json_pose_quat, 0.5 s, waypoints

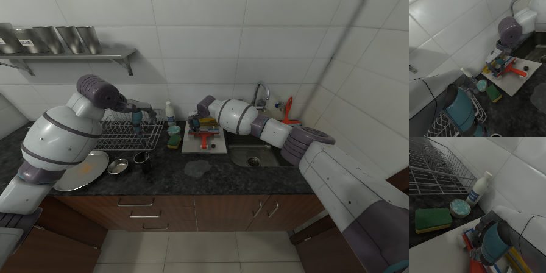R 886 61 73, 0 -1 -100, 85 52 -1, 29, tips 21 34 153, 34 83 155, 9 83 154. L 688 272 245, 0 0 -100, -97 26 0, 86, tips 21 -5 153, 30 -111 155, 6 -112 154. Base. Head 0 42. Camera 180 0 645, 74 0 -67, 0 -100 0
{"right": {"position": [0.886, 0.061, 0.073], "rotation": [0.002, 0.487, 0.873, -0.005], "gripper": 0.029, "thumb": [0.021, 0.034, 0.153], "index": [0.034, 0.083, 0.155], "middle": [0.009, 0.083, 0.154]}, "left": {"position": [0.688, 0.272, 0.245], "rotation": [0.001, -0.609, 0.793, 0.002], "gripper": 0.086, "thumb": [0.021, -0.005, 0.153], "index": [0.030, -0.111, 0.155], "middle": [0.006, -0.112, 0.154]}, "base": [0.000, 0.000, 0.000], "head": [-0.002, 0.735]}

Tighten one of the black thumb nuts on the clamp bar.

{"right": {"position": [0.888, 0.061, 0.074], "rotation": [-0.002, 0.263, 0.965, -0.001], "gripper": 0.019, "thumb": [0.021, 0.038, 0.153], "index": [0.034, 0.076, 0.154], "middle": [0.009, 0.078, 0.154]}, "left": {"middle": [0.006, -0.112, 0.155]}}
